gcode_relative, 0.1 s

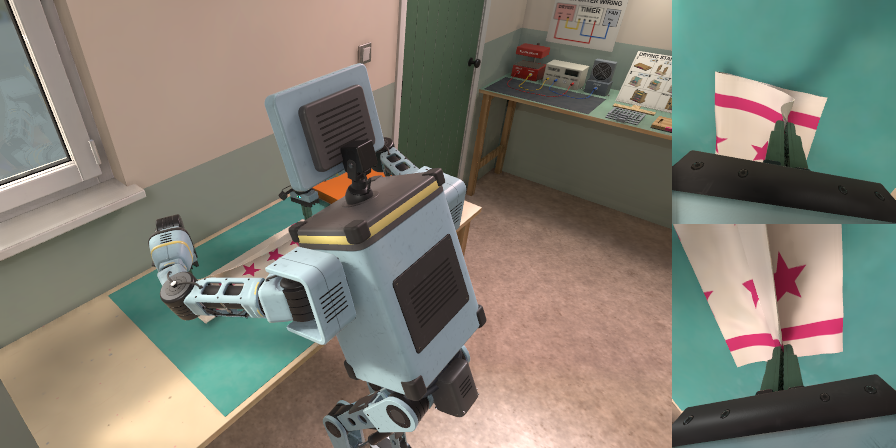R 562 -240 65, -17 0 -99, 99 -1 -17, 3. L 593 268 68, -17 1 -98, 98 -1 -17, 3. Base. Camera -519 757 1091, 56 -59 -58, -74 -67 -2

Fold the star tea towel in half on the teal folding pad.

T1 G91 G1 X4.0 Y0.8 Z-3.3 A0.0 B0.0 C0.0 S4.3
T2 G91 G1 X3.5 Y0.7 Z-4.3 A0.0 B0.0 C0.0 S4.2
